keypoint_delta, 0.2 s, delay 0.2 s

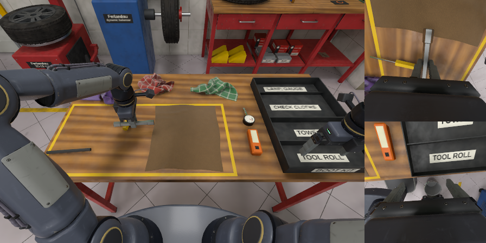R 432 466 247, 0 100 0, 100 0 0, 110. L -194 540 415, -1 100 0, 7 0 -100, 18. Base. Head 0 52. Camera 617, 0 79 61, 100 0 0

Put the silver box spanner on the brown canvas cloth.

R500500500500500500500500500 L574500475499500517502501482 B500500500
